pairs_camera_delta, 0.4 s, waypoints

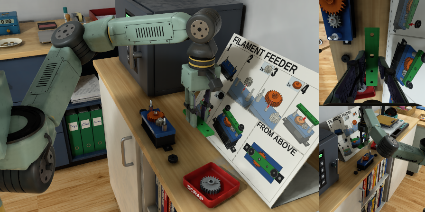R 104 28 835, 1 87 50, 93 -19 32, 25. Base. Camera 1405, 0 -87 -50

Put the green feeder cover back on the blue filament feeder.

position x=-26 y=-34 z=-3 rotation rx=+0.0 ry=+0.0 rz=+0.0 grip=-9 | base forward=+0 left=+0 turn_left=+0.0
